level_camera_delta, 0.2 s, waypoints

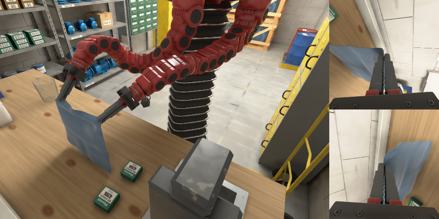R -402 399 568, -37 63 -68, 30 78 55, 2. L -210 401 453, -76 42 -49, -35 -91 -22, 2. Camera 1583, 1 62 79, 100 -2 0

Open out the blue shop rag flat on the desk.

R522523536499497499501 L522522535504504496501
